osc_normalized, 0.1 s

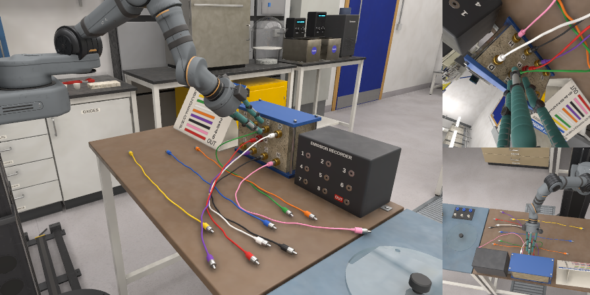R 647 -331 157, 77 -1 -64, -64 1 -77, 29. Base. Camera 2 -1072 473, 53 77 -37, 82 -57 0

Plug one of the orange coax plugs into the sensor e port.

[-0.051, 0.047, 0.042, 0.000, -0.001, 0.055, 0.55, 0.000, 0.000, 0.000]
